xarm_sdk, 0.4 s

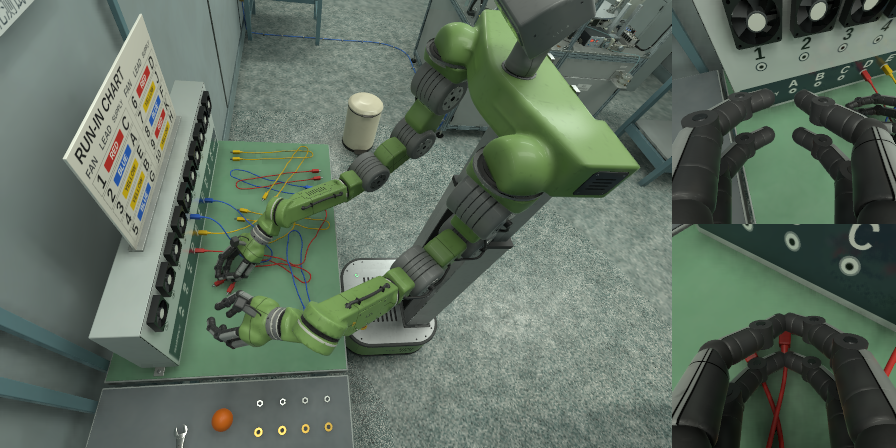R 665 161 27, 65 49 -58, 60 -80 0, 0, tips 18 -3 146, 18 6 147, -18 5 146, -18 -5 146. L 619 348 217, 78 -28 -56, -34 -94 0, 15, tips 18 16 146, 18 -16 147, -18 -16 147, -18 16 146. Base. Camera 473 593 941, -13 -55 -82, -99 7 11
right.set_servo_cartesian([665.3, 161.1, 27.0, 179.8, -54.6, 37.2])
right.set_gripper_position(0)
right.move_thumb(18.4, -3.4, 145.9)
right.move_index(18.4, 5.6, 147.3)
right.move_middle(-18.4, 5.1, 145.7)
right.move_ring(-18.4, -5.2, 145.8)
left.set_servo_cartesian([618.9, 348.4, 217.2, 179.6, -55.9, -19.4])
left.set_gripper_position(102)
left.move_thumb(18.4, 15.5, 146.4)
left.move_index(18.4, -15.6, 146.6)
left.move_middle(-18.4, -15.6, 146.5)
left.move_ring(-18.4, 15.8, 146.4)
base.move(0.0, 0.0, 0.0)

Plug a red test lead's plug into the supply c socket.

right.set_servo_cartesian([665.2, 161.3, 25.1, 179.8, -54.4, 37.1])
right.set_gripper_position(94)
right.move_thumb(18.4, -14.8, 146.8)
right.move_index(18.4, 15.4, 146.7)
right.move_middle(-18.4, 17.4, 146.4)
right.move_ring(-18.4, -18.1, 146.2)
left.set_servo_cartesian([619.1, 348.6, 217.0, 179.6, -55.8, -19.4])
left.set_gripper_position(104)
left.move_thumb(18.4, 15.7, 147.2)
left.move_index(18.4, -15.8, 146.7)
left.move_middle(-18.4, -15.5, 146.6)
left.move_ring(-18.4, 16.1, 146.3)
